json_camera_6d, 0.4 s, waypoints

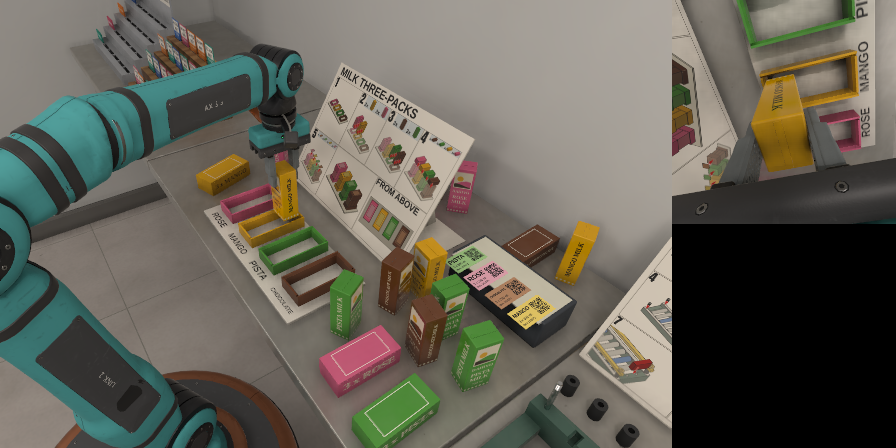R -109 -98 989, 0 77 64, -83 35 -43, 38. Base. Camera 694, 0 -77 -64
{"arm": {"position": [-0.109, -0.098, 0.989], "rotation": [0.555, 0.535, -0.637, -0.832, 0.355, -0.427], "gripper": 0.038}, "base": [0.000, 0.000, 0.000]}

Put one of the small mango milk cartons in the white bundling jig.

{"arm": {"position": [-0.108, -0.089, 0.996], "rotation": [0.555, 0.535, -0.637, -0.832, 0.355, -0.427], "gripper": 0.034}, "base": [0.000, 0.000, 0.000]}
